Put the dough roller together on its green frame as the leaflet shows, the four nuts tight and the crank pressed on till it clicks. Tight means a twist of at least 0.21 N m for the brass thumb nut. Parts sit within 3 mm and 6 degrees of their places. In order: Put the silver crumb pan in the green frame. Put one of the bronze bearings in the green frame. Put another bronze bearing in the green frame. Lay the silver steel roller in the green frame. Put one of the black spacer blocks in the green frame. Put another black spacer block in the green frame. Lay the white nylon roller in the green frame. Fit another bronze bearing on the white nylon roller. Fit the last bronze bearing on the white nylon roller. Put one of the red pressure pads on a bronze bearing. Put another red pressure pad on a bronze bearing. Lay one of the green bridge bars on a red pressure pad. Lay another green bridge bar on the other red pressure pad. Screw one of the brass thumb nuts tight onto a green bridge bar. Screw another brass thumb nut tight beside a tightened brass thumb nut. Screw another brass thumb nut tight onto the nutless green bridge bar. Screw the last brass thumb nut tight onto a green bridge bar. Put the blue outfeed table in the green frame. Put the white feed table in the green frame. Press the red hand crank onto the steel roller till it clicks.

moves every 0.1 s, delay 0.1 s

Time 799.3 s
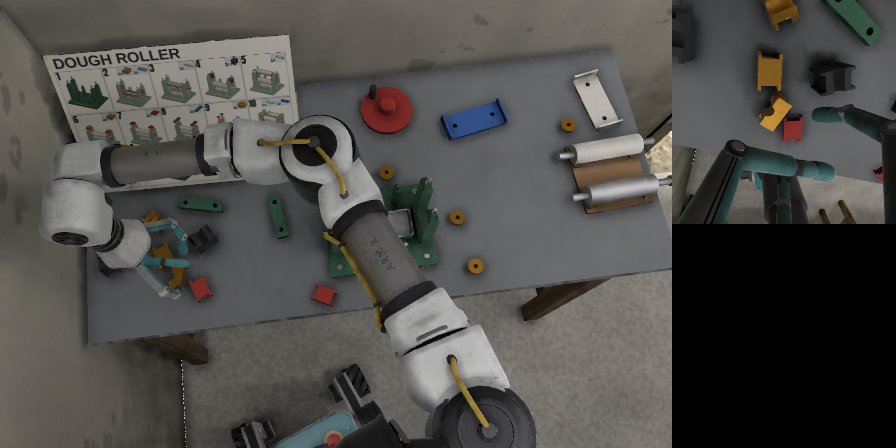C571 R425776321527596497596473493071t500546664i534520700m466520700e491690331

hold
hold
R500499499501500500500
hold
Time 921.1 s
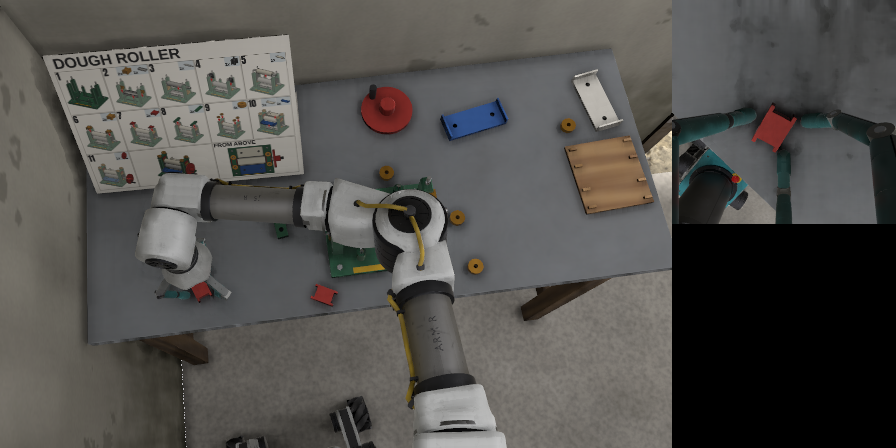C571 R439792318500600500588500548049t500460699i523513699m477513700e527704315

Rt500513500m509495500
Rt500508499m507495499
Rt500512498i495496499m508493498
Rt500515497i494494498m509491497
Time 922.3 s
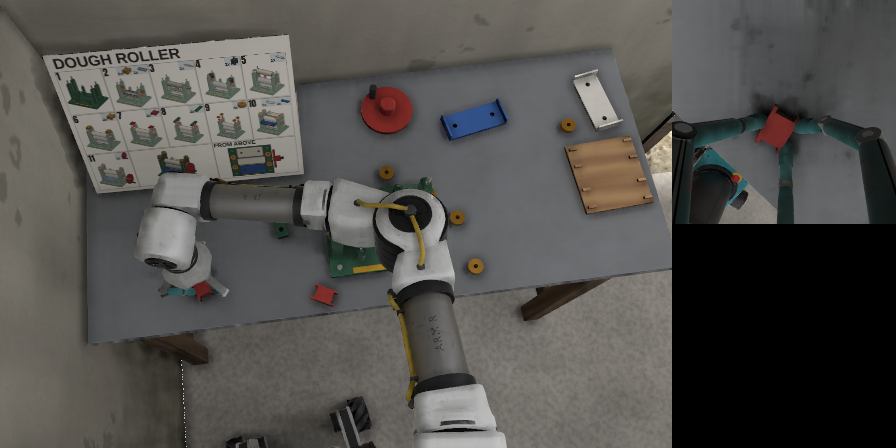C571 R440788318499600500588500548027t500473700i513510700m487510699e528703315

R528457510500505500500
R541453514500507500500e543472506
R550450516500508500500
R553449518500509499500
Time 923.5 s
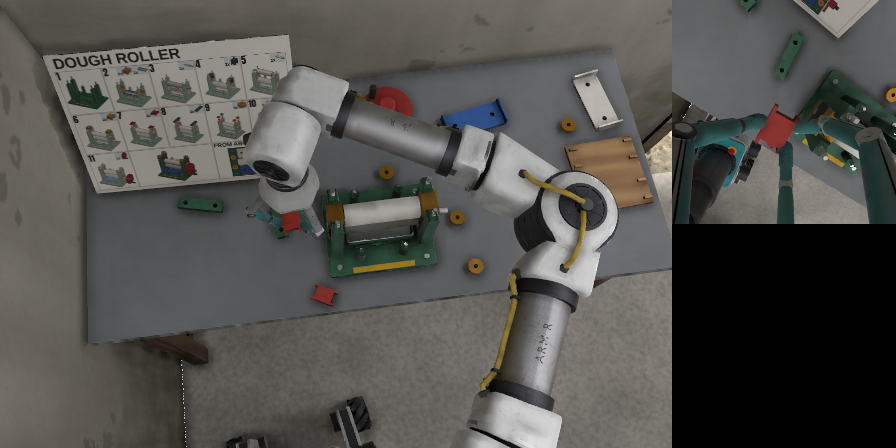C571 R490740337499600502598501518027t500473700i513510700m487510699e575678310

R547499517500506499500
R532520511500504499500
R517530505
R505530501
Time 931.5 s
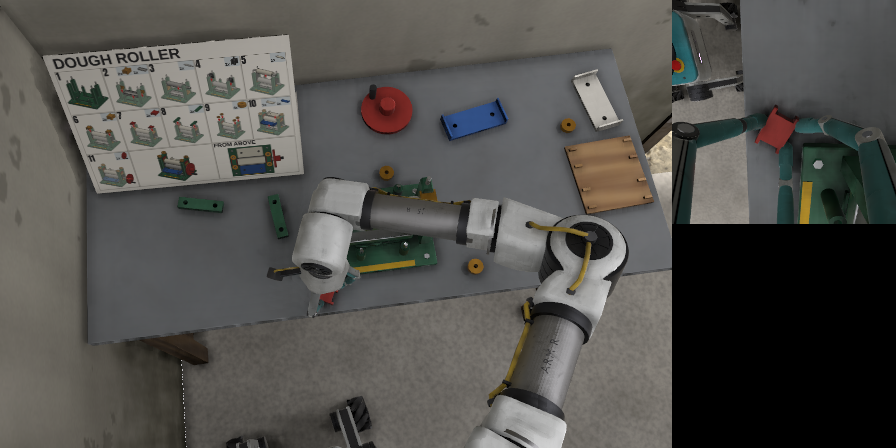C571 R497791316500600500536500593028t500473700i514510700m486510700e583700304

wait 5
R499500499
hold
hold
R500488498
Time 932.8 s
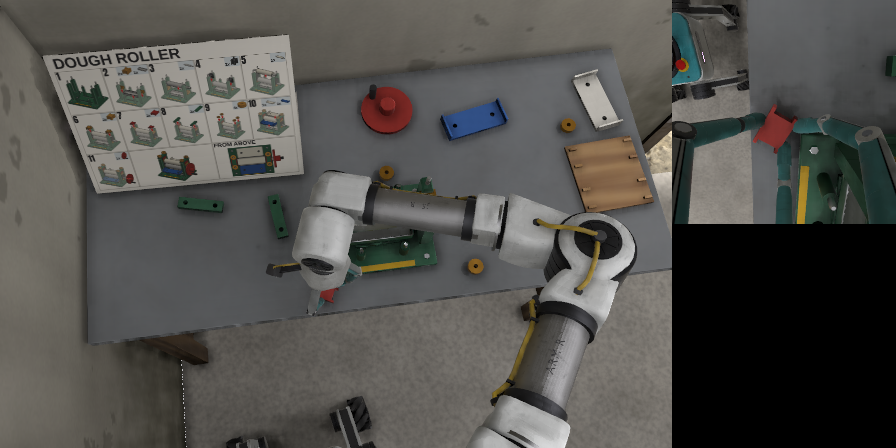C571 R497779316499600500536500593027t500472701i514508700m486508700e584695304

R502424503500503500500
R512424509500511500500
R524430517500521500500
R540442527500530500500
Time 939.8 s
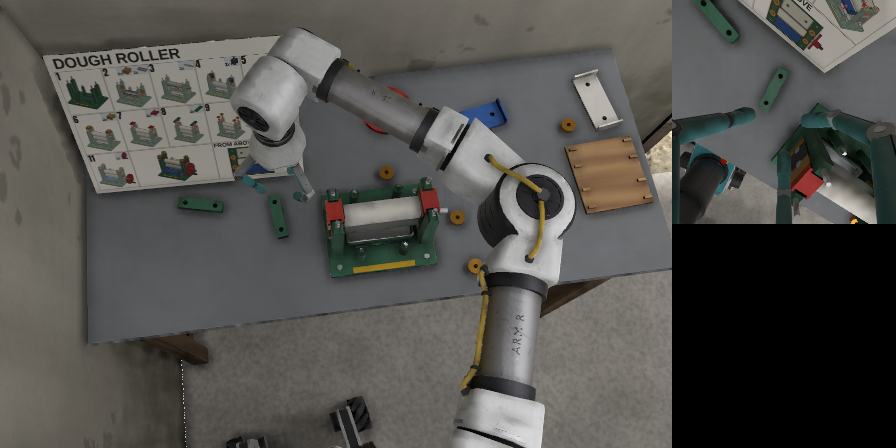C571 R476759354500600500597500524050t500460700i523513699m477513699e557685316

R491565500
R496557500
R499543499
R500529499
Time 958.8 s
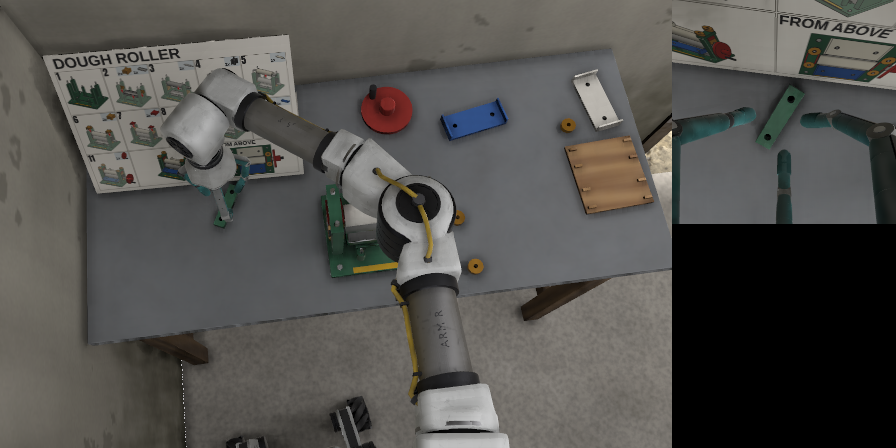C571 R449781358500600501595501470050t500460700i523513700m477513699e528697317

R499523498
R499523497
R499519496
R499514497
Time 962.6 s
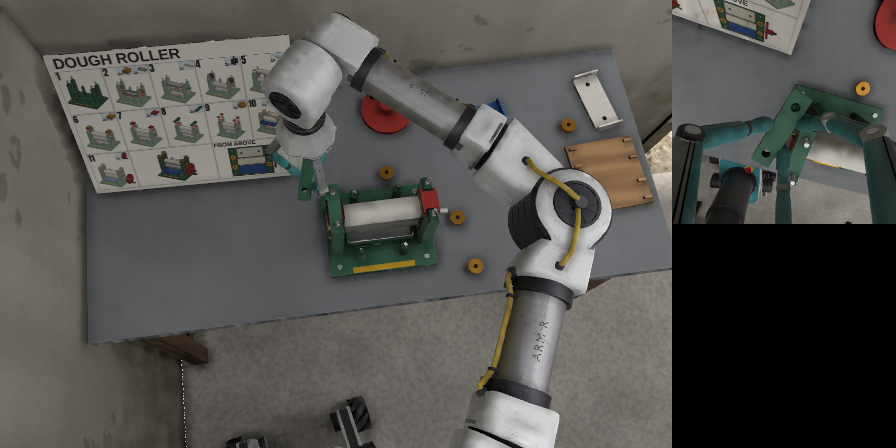C571 R498743354500600501600500493027t500481701i517510699m482510700e575680310

R581493491499488499500
R580494491499489499500
R577496491499490499500
R571498491499491499500
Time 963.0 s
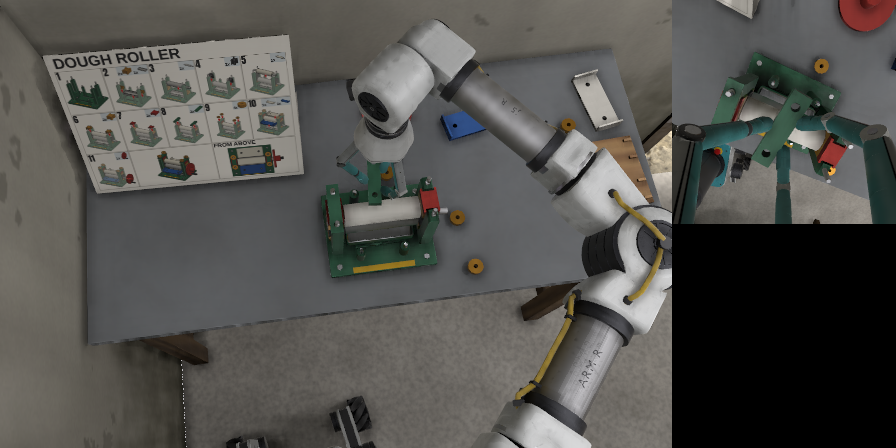C571 R526741351500600500600500506027t500481701i517510699m482510700e596680298

R558501493499493499500
R544504495499495499500
R528509497
R515511499
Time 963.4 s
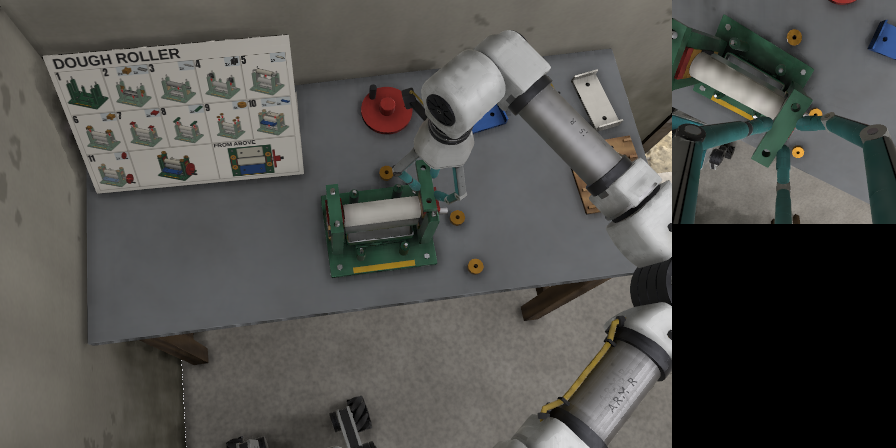C571 R544743350501600499599499513027t500481701i517510699m482510700e606681289

R506508499
hold
R500500498
hold
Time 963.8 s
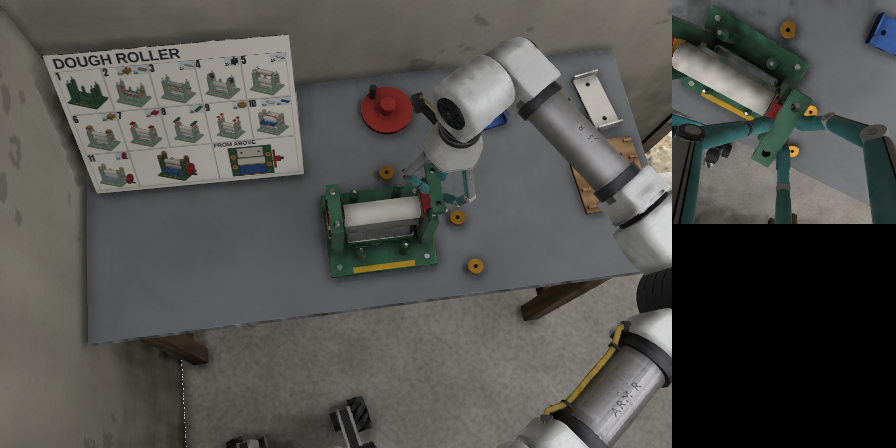C571 R545745350501600499599499513027t500481701i517510699m482510700e607681288

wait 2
R499500498
R499502497500500501500
R499504496500500502500
R499505496
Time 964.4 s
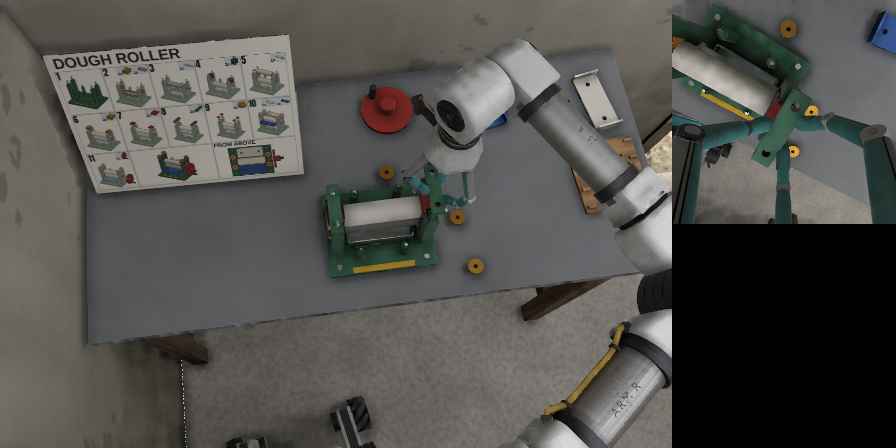C571 R545747349500600499599500513027t500481701i517510699m482510700e607682287

R499505497
R498505498500500501500
R498506498
R499506498
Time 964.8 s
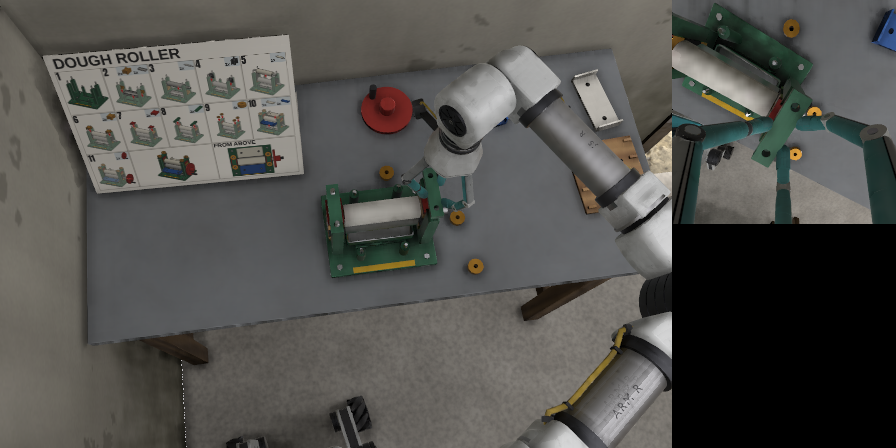C571 R545749349499600499599501513027t500480701i517510699m482509700e608682286

R499505498
R499505498
R499504498
R499504498e501498499
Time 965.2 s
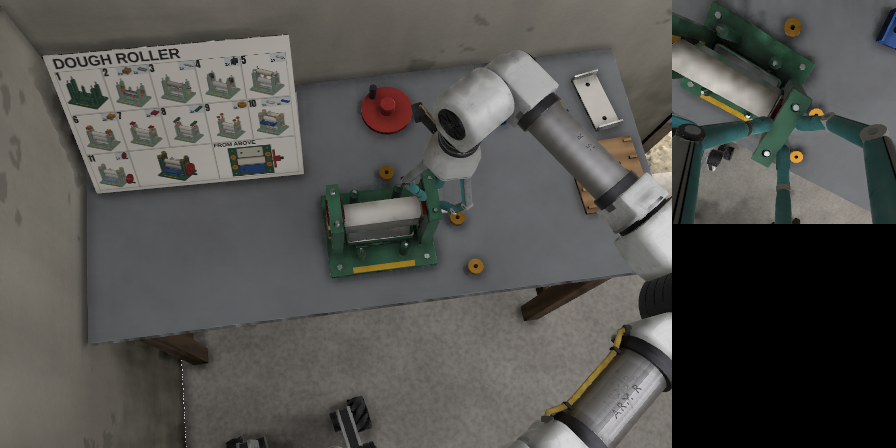C571 R545752349499600498599501513027t500480701i517510699m482509700e608683286

R499505498
R499505499
R499505499
hold
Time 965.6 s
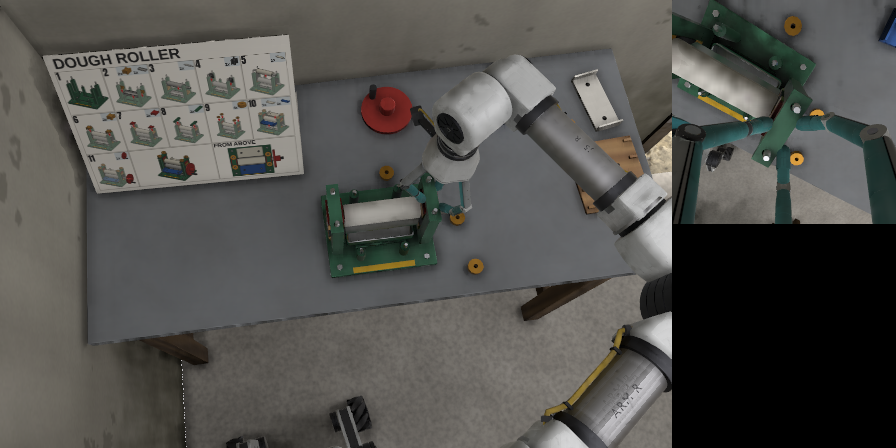C571 R545754349499600498599501513027t500480701i517510699m482510700e608683286

hold
R499499498
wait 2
Rt500489500i505503500m495503500
Rt500488499i509505500m491505500
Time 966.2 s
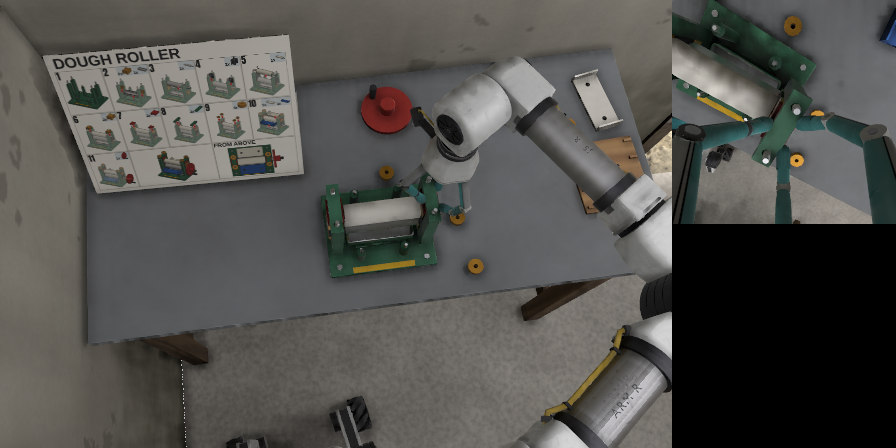C571 R545754349499600499599502513027t500480701i517510699m482510700e608683286

Rt500488499i512507500m488507500
Rt500493500i507504500m492504500
R499499499t500501500i499500500m501500500
Rt500505500i495497500m505498500
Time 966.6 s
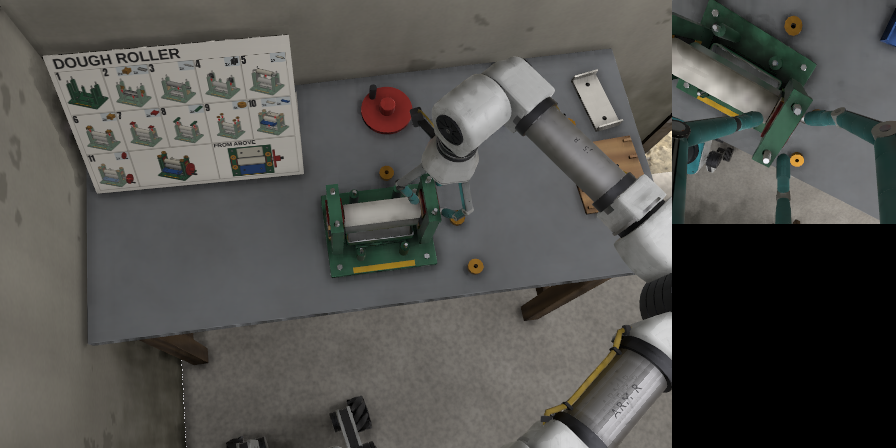C571 R545754348499600498599502513053t500467700i528516699m471516700e608683286

Rm506498500
Rt500503500
hold
Rt500501500
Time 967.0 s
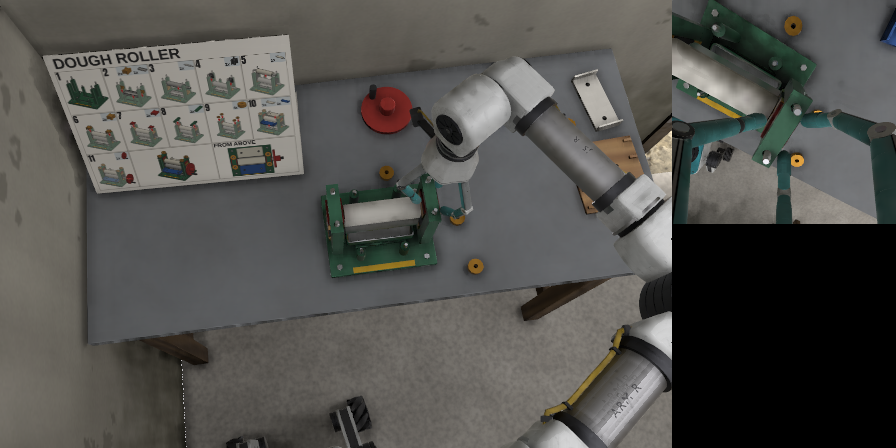C571 R545754349499600498599502513041t500473700i523513699m477514700e608683286

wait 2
R499485498t500499500i501501500m498501500
R500470496
R505457488500499500500
R515457478t500499500
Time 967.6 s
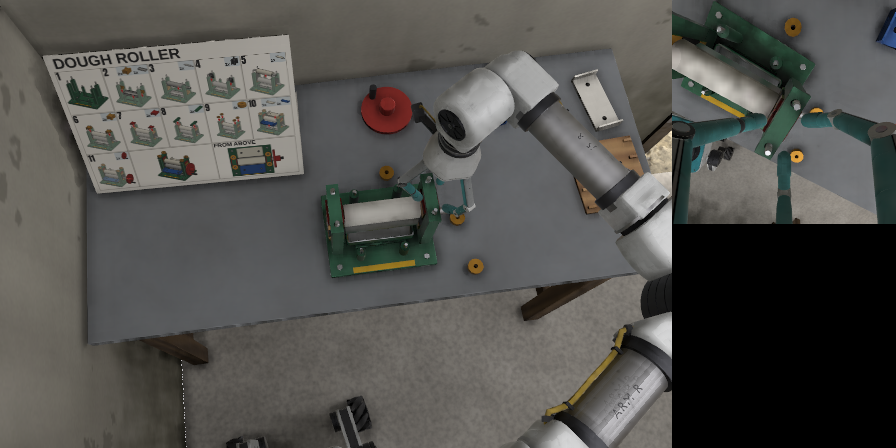C571 R545747348499600499599502514044t500472700i524514699m475514700e608681286

R530480468501498499500
R542509463501498499500
R546537462501497499500
R543551464500497499500
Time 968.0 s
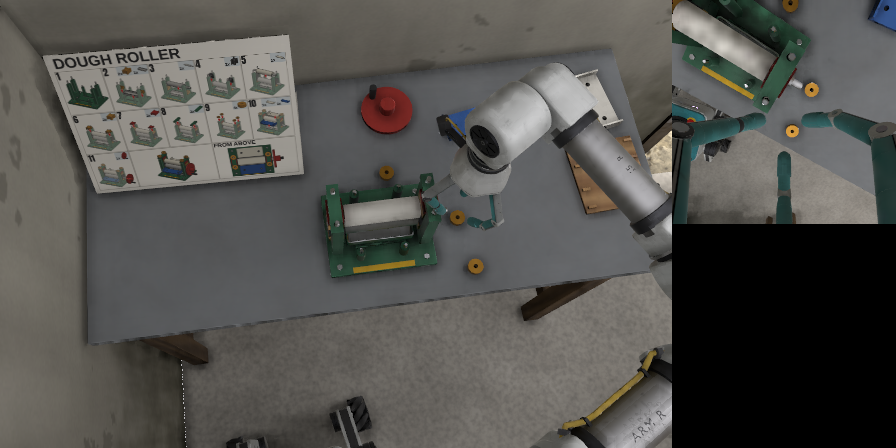C571 R557746337499600500599501516044t500471700i524514699m475515700e618681272

R536559469500497500500
R528563474501497500500
R518561483
R510554490
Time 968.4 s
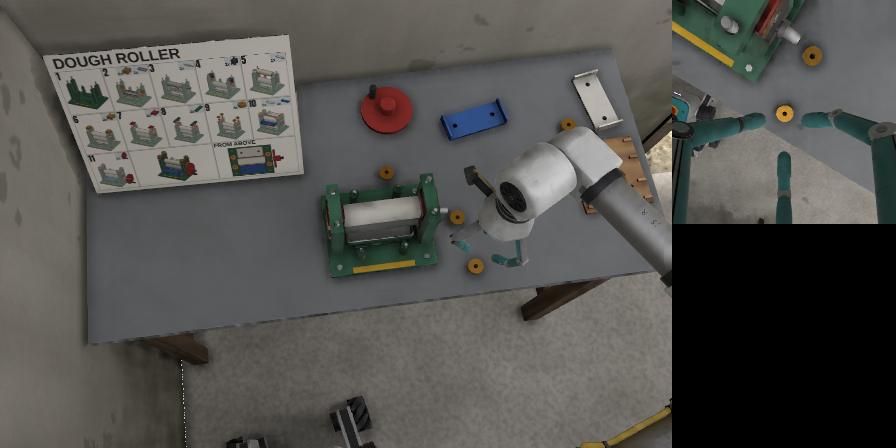C571 R568768328500600501598500520044t500471700i524514699m475515700e625682260

R504541496
R502529498
R501516498
hold
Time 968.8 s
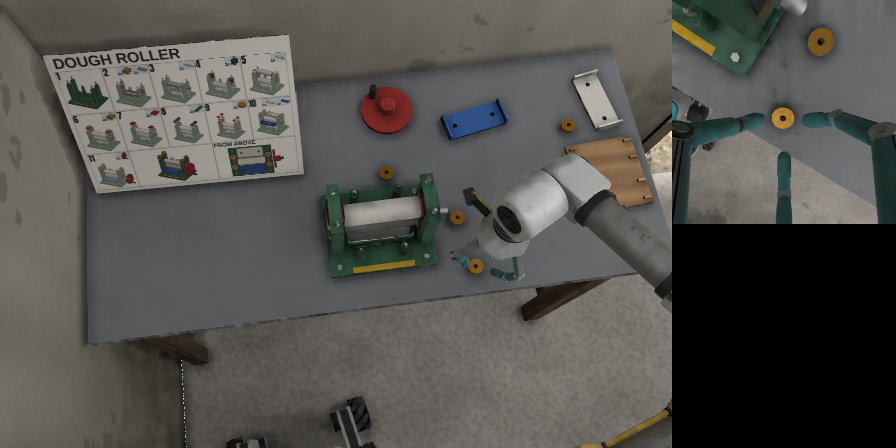C571 R570780327500600501598500520044t500471700i524514699m475515700e624683260

hold
hold
hold
R498507499
R498515499
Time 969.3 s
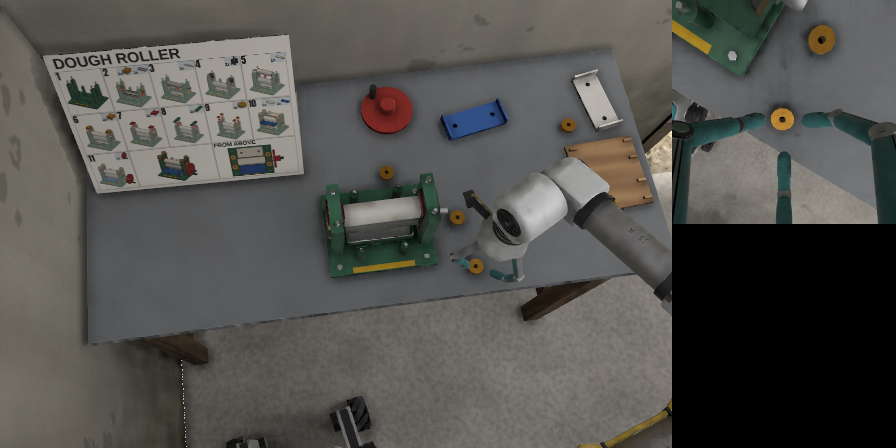C571 R570781327500600501598500520044t500471700i524514699m475515700e624683260

R499522499
R500523499
R499519499500500500500
R499515499
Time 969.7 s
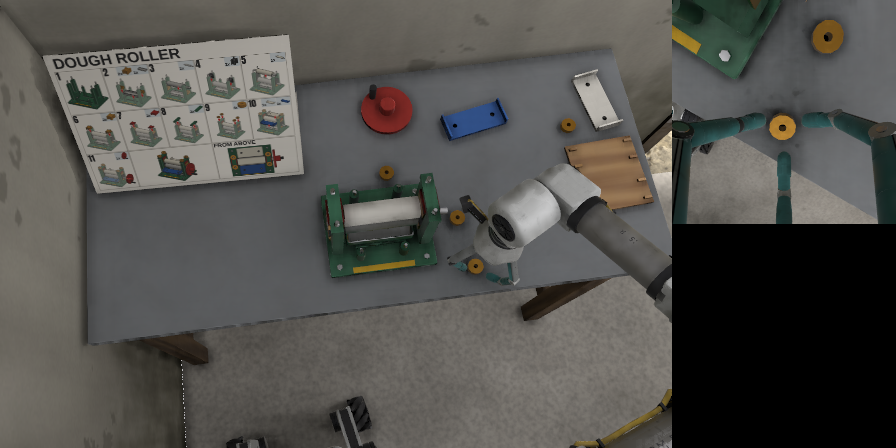C571 R570789327500600500598500520044t500471700i524514699m475515700e623685263

R499508499
hold
hold
hold
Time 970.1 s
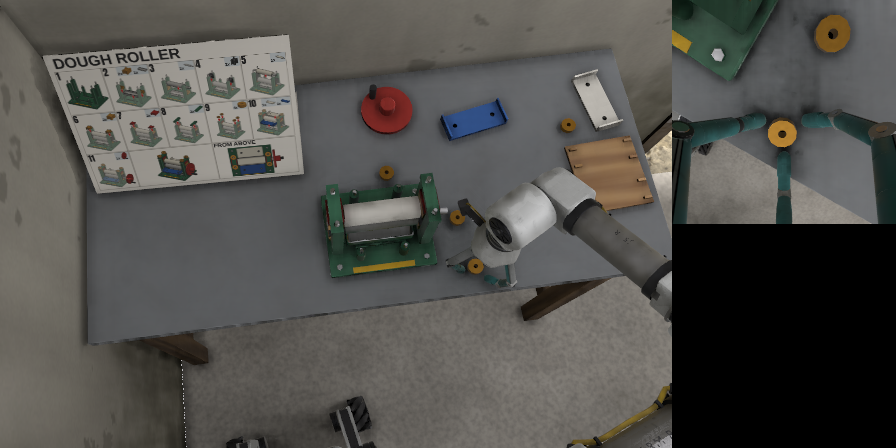C571 R570791327500600500598500520044t500471700i524514699m475515700e623685263

Rt500503500i498499500m502498500
Rt500509500i493496500m507496500
Rt500504499i496498499m504497499
Rt500515495i482489494m519489494
Rt500504500i498499500m503499500
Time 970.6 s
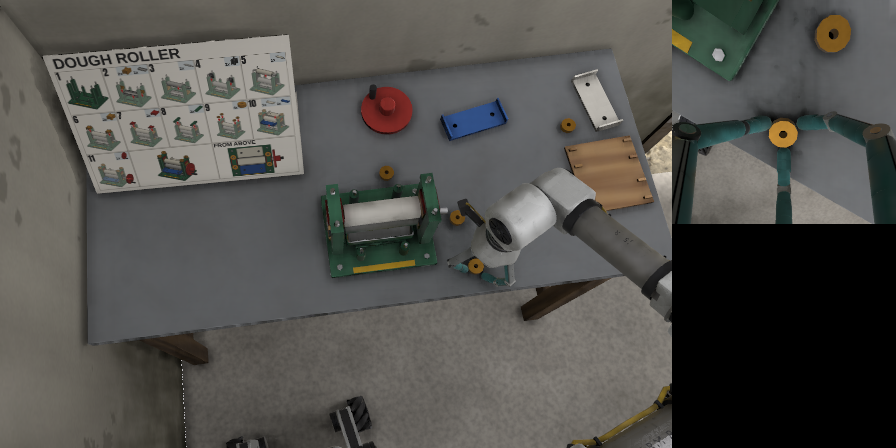C571 R570791327500600500598500520027t500479698i517510698m483510698e623685263

Rt500497502i503502502m497502502
Rt500510497i486492495m513493495
Rt500524490i469482486m531482485
Rt500530488i463479482m537479482
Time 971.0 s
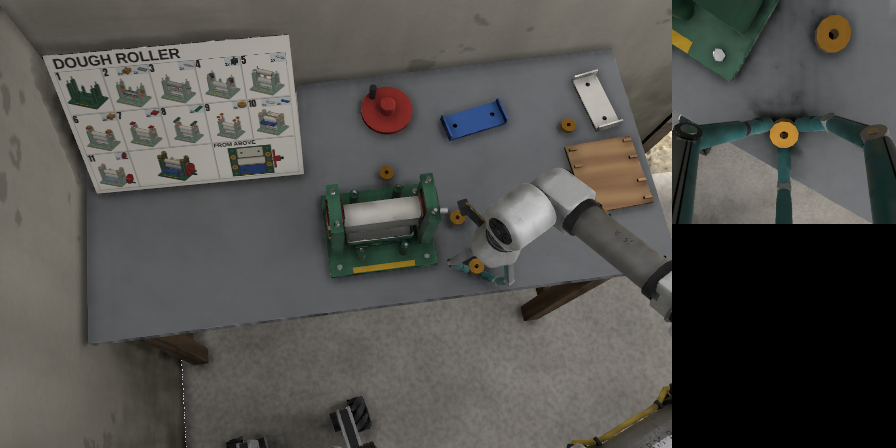C571 R570791327500600500598500520022t500483697i516510698m485508698e623685263

Rt500525491i467480485m532482486
Ri466478483m533482484
Rm534482484
Rm534483484
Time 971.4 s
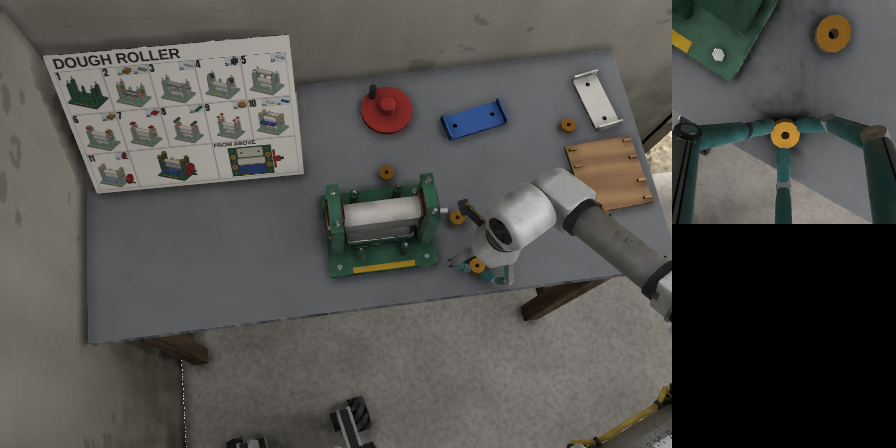C571 R570791327500600500598500520022t500483697i515510698m485508698e623685263

hold
hold
R498488499t500525491i464478482
R498476498
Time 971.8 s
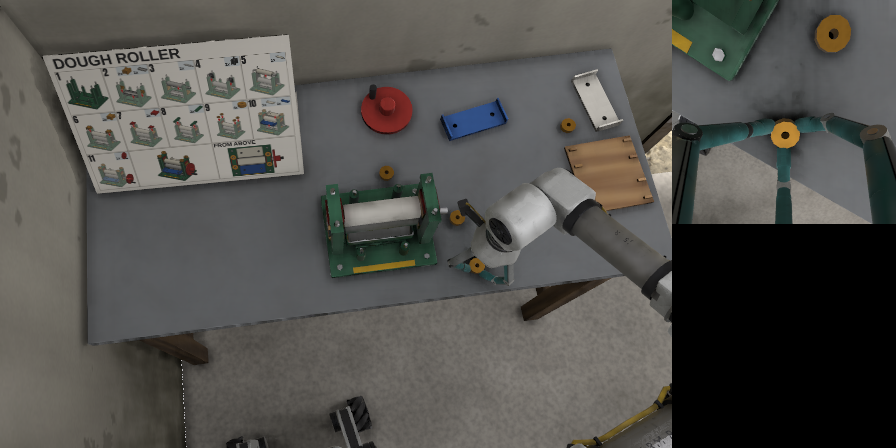C571 R570791327500600500598500520022t500483697i516510698m486508698e623685263

R497459498
R497446499500498500500
R494436501500489500500
R491432504500477499500t500524491i465478483m534484484
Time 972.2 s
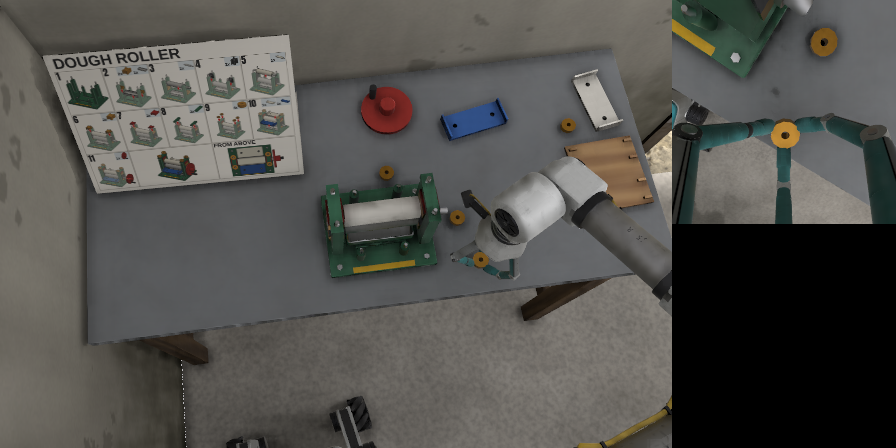C571 R569775327499600501597500523022t500483697i516510698m486508698e625682260

R487438507500462499500
R482447509499451499500
R479458511499444499500
R476464512499441500500
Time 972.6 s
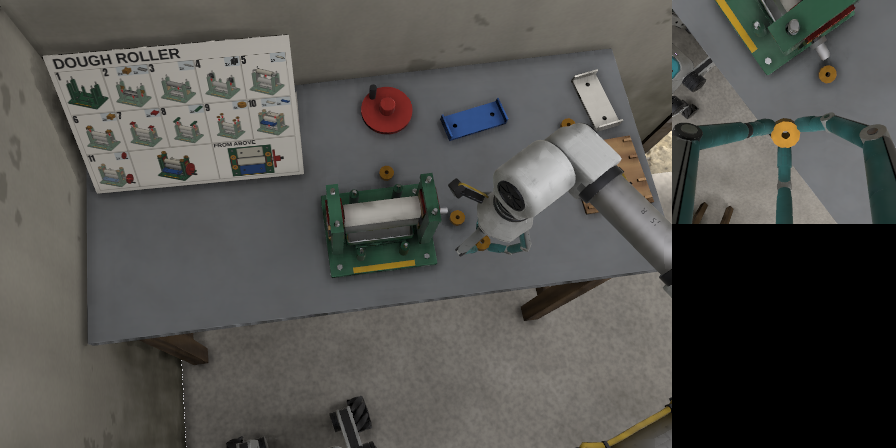C571 R563756330500600501573500568022t500483697i516509698m486509698e623682264

R473468514500441500500e487496526
R470470516500441500500e484493530
R467471519500442499500
R466474519500446499500
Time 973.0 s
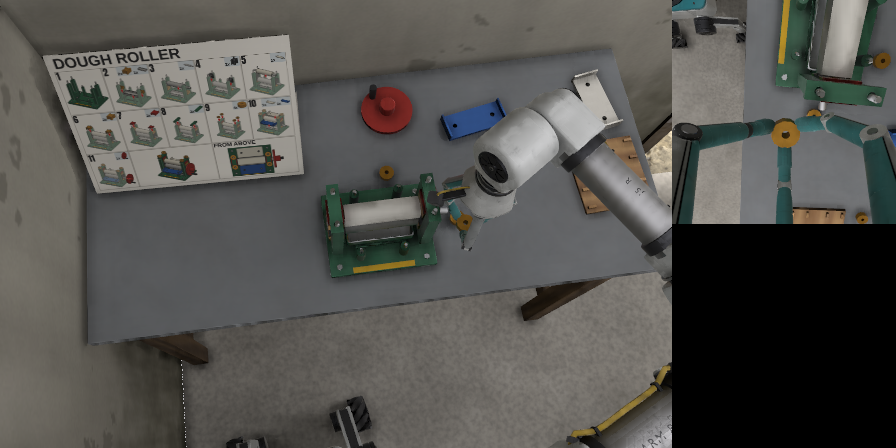C571 R554746336500600500512500599022t500483697i516509699m486509698e617680274

R469485517500460500500
R475498512500475500500t500523492i464480482m533484485
R485509507
R493513502
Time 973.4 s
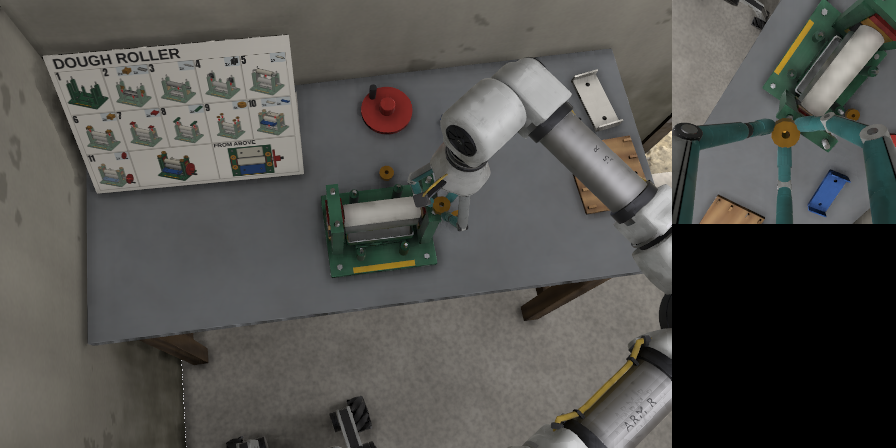C571 R545743341500600500474500597022t500483697i516510698m486509698e611680283

R498510499501499500500
hold
hold
hold
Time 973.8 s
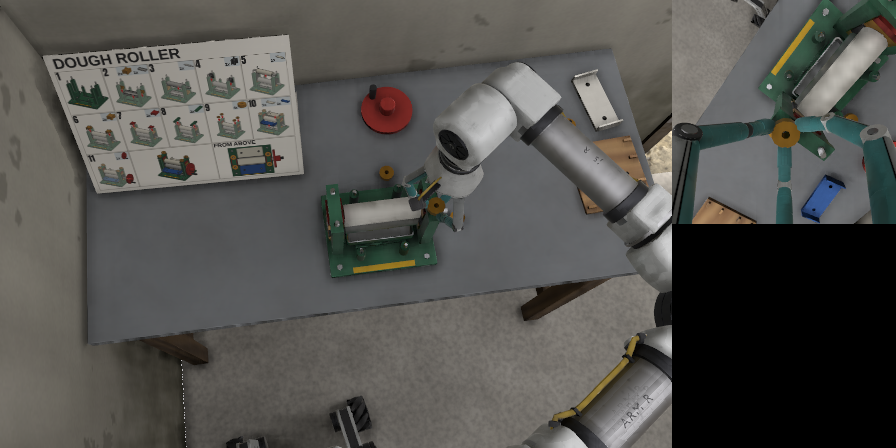C571 R544746341500600500473500596022t500483697i516510698m486509698e611681283

R499500499500492500500
R500501500500484500500
R500501499500478500500t501522493m533485485
R500501499500477500500
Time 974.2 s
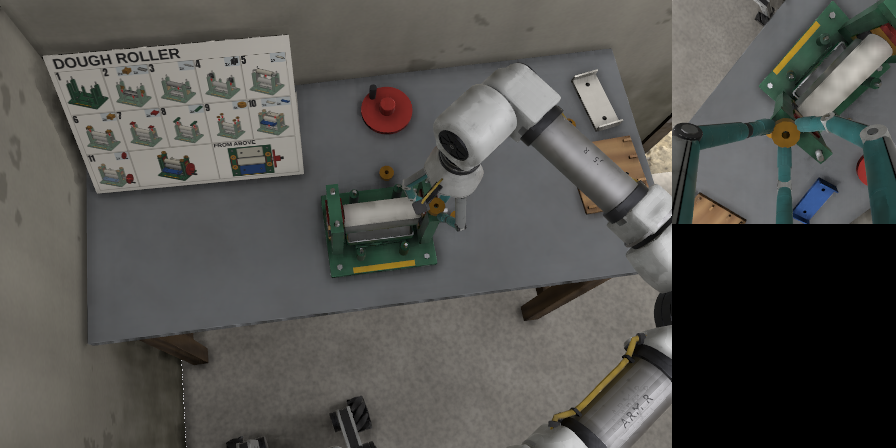C571 R545747342500600500460500592022t500483697i516510698m486509698e611681283

R499500498500483500500
Ri465481483m532486486
Rt501521493i466481484
Rt501520493i467482484m531487487
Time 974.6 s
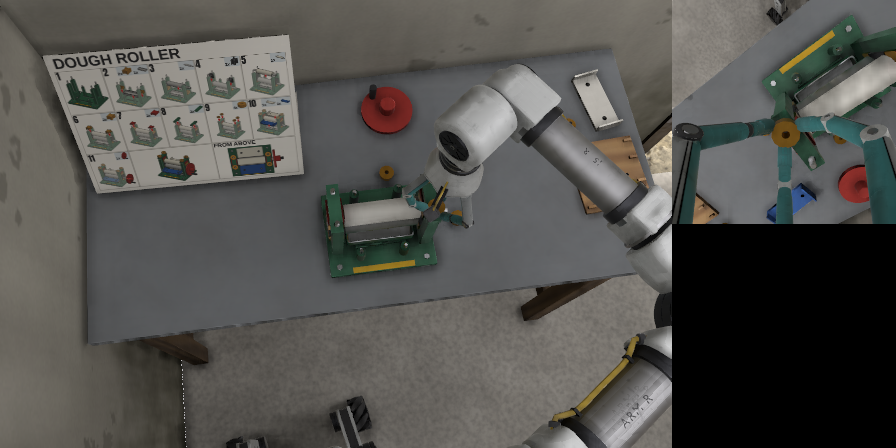C571 R545747342500600500447500585022t500484698i516510699m487509698e611681283

Rm530487487
Rt501519494i467482485
R500498499t501518494i468482485
R501498499t501518494
R502499499t501518494i468483485m529487488
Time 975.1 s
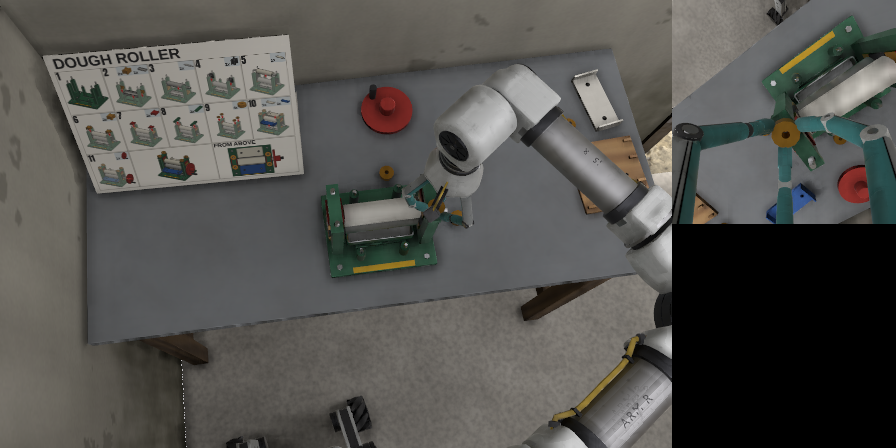C571 R545747342500600500447500585022t500483698i517510699m487509698e611681282

R501500499
R500502499
R499503499
R499504498
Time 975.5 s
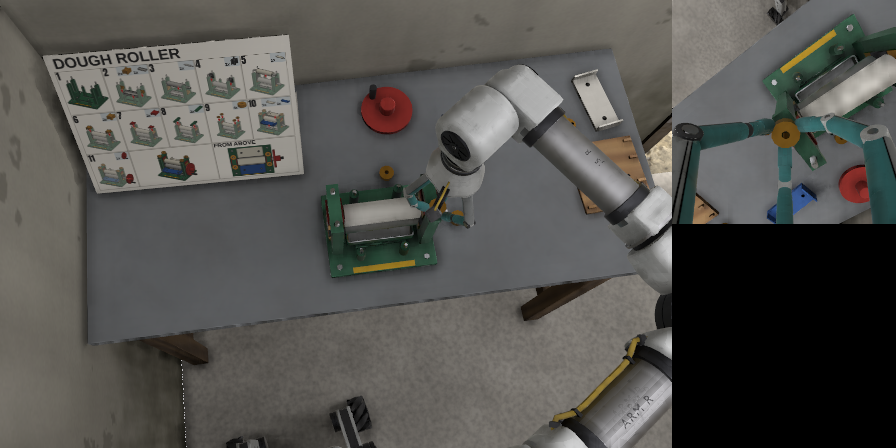C571 R545748342500600500447500585022t500483698i516510698m486509698e611681282

R499506498
R499499499
R499498499
hold
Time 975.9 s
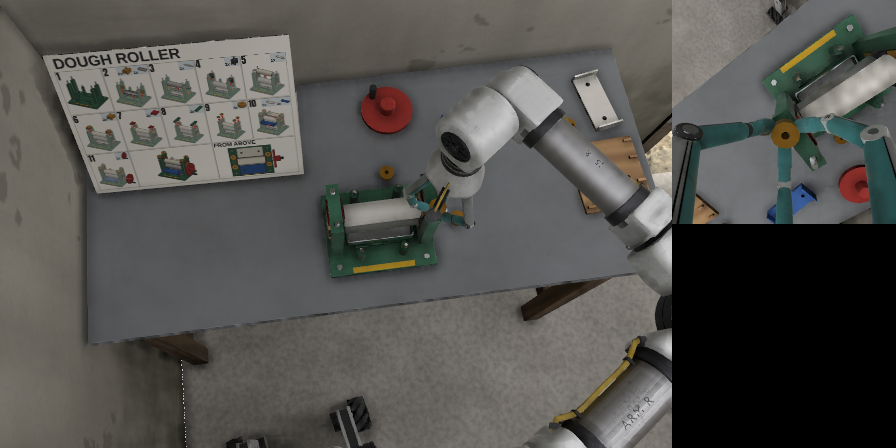C571 R545748342500600500447500585022t500483698i516510698m486509698e611681282

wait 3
Rt501518494i468482484m530488487
R499498498
R500496498
R499496498
R499497498
